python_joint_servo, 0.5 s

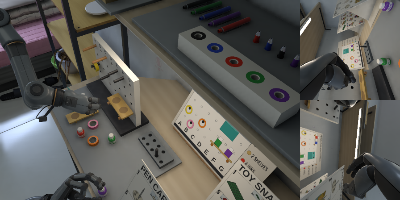R joints 25 88 -81 116 -72 -94 98, 488 -359 179, 79 -61 -1, 40 50 77, 27, tips 17 25 123, 26 69 125, 6 68 125, -13 40 67. L joints 85 46 -101 116 4 -63 57, 592 -35 171, 71 27 -65, -51 83 -21, 0, tips 12 -51 120, 23 -39 120, 6 -45 70, -13 -41 60. Torso joints 729. Camera 476 -727 921, 30 62 -73, 90 -44 0
right.servo_j([0.442, 1.531, -1.411, 2.028, -1.256, -1.634, 1.704])
right.gripper.move(0.027)
right.move_thumb(0.017, 0.025, 0.123)
right.move_index(0.026, 0.069, 0.125)
right.move_middle(0.006, 0.068, 0.125)
right.move_ring(-0.013, 0.040, 0.067)
left.servo_j([1.479, 0.801, -1.763, 2.023, 0.063, -1.100, 1.002])
left.gripper.move(0.000)
left.move_thumb(0.012, -0.051, 0.120)
left.move_index(0.023, -0.039, 0.120)
left.move_middle(0.006, -0.045, 0.070)
left.move_ring(-0.013, -0.041, 0.060)
torso.move(0.729)

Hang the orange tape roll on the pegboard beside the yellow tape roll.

right.servo_j([0.442, 1.528, -1.412, 2.025, -1.257, -1.634, 1.705])
right.move_thumb(0.017, 0.024, 0.123)
right.move_ring(-0.013, 0.040, 0.066)
left.servo_j([1.399, 0.751, -1.685, 2.001, 0.277, -1.100, 1.142])
left.move_thumb(0.020, -0.069, 0.110)
left.move_index(0.022, -0.024, 0.110)
left.move_middle(0.006, -0.046, 0.065)
left.move_ring(-0.013, -0.042, 0.057)
torso.move(0.730)
